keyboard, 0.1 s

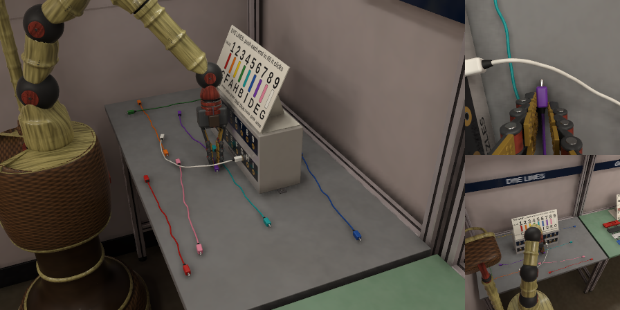R -80 860 1374, 3 99 -17, -98 -1 -20, 13. Base. Camera 1737, -1 52 85, 100 3 0

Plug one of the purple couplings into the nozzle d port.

> a3 r13 s1 q1 x13
